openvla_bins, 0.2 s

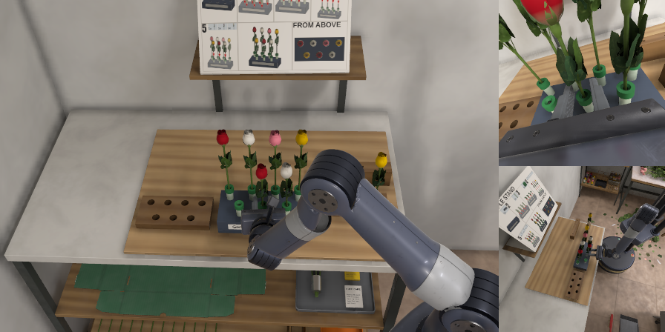R 36 95 1430, -1 -47 88, 100 -5 -2, 28. Base. Camera 2014, -5 -69 -72

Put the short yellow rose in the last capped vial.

128 131 125 128 128 128 65 128 128 128
